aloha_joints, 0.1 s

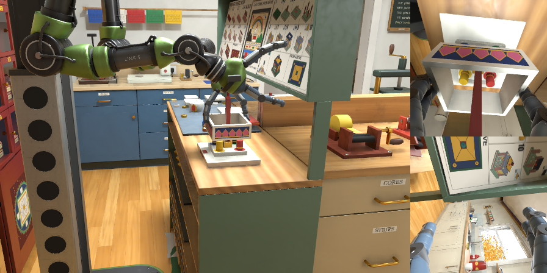R joints 10 -27 126 0 -46 0, 507 -296 1161, 98 -17 5, -5 1 100, 126, tips 0 -75 146, 12 74 147, -12 74 147. L joints -33 -6 105 -9 -56 -139, 439 -36 986, 0 -32 -95, 100 -1 0, 120, tips 0 68 146, 12 -69 147, -12 -68 147. Torso joints 816. Base. Camera 158 -1148 1277, 18 94 -30, 98 -18 1
[-0.571, -0.109, 1.838, -0.163, -0.982, -2.420, 0.95, 0.000, 0.068, 0.146, 0.012, -0.069, 0.147, -0.012, -0.068, 0.147, 0.175, -0.477, 2.198, 0.001, -0.798, -0.002, 1.00, 0.000, -0.075, 0.146, 0.012, 0.074, 0.147, -0.012, 0.074, 0.147, 0.816, 0.000, 0.000, 0.000]

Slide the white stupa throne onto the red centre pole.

[-0.571, -0.111, 1.834, -0.163, -0.972, -2.417, 0.83, 0.000, 0.030, 0.149, 0.012, -0.035, 0.151, -0.012, -0.035, 0.151, 0.175, -0.477, 2.198, 0.001, -0.797, -0.002, 1.00, 0.000, -0.075, 0.146, 0.012, 0.074, 0.147, -0.012, 0.074, 0.147, 0.816, 0.000, 0.000, 0.000]
